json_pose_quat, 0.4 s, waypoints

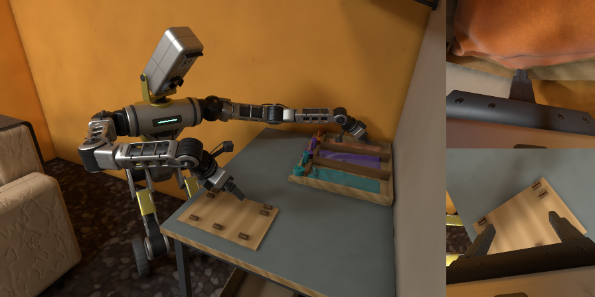R 509 64 850, -14 60 -79, 97 22 0, 100. L 382 874 780, 31 70 -64, -91 41 0, 0. Base. Camera 1123 -258 1321, -81 40 -44, 45 89 -1
{"right": {"position": [0.509, 0.064, 0.850], "rotation": [0.256, -0.589, -0.739, -0.203], "gripper": 0.100}, "left": {"position": [0.382, 0.874, 0.780], "rotation": [0.354, -0.492, 0.762, 0.229], "gripper": 0.000}, "base": [0.000, 0.000, 0.000]}

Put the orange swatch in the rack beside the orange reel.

{"left": {"position": [0.382, 0.875, 0.764], "rotation": [0.354, -0.493, 0.761, 0.229]}, "base": [0.000, 0.000, -0.001]}
